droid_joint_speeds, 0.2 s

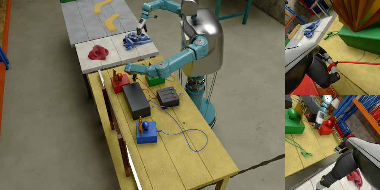R joints 80 64 -59 124 83 -71 14, 452 -203 1032, 0 0 -100, 71 71 0, 71, tips 15 -12 123, 16 105 124, 6 44 74. L joints 87 31 -98 69 122 -58 -74, 532 129 842, 0 2 -100, 14 99 2, 2, tips 19 -34 106, 19 -57 107, 7 -45 63. Torso joints 284. Base. Camera 482 1611 2159, 0 -70 -71, -100 5 -6

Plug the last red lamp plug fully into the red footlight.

[0.00, 0.00, 0.00, 0.00, 0.01, 0.00, -0.01, 0.26, 0.000, 0.000, 0.000, 0.000, 0.000, 0.000, 0.000, 0.000, 0.000, 0.03, 0.10, -0.12, 0.17, -0.09, 0.43, 0.55, 1.00, 0.000, 0.000, 0.000, 0.000, 0.000, 0.000, 0.000, 0.000, 0.000, -0.003, 0.000, 0.000, 0.00]
